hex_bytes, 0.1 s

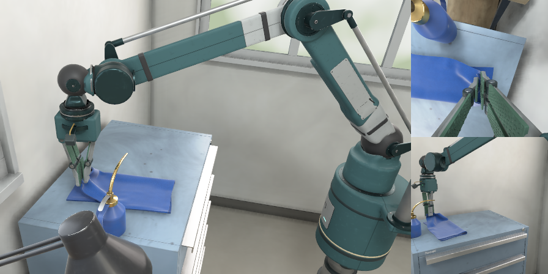R -317 639 865, -1 100 0, -100 -1 -4, 4. Camera 718, 4 48 88, 100 -9 0

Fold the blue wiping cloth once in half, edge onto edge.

80180080E800800800FFF
